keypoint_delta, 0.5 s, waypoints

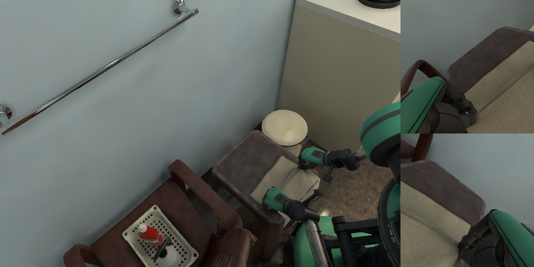R 312 1057 543, -15 99 7, -72 -16 68, 0, tips 16 40 124, 22 50 126, 3 45 124, -12 47 122, -27 49 109. L 171 1067 403, -8 98 17, 64 18 -75, 0, tips 15 -41 124, 22 -51 126, 3 -47 125, -12 -47 122, -27 -49 109. Camera 1611, -10 81 58, 99 12 0

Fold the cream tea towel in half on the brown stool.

R486482515507500492507502492t505536480i497478489m503491495l499501500 L488475511t505462478i496524488m503511493r500500500l500500500
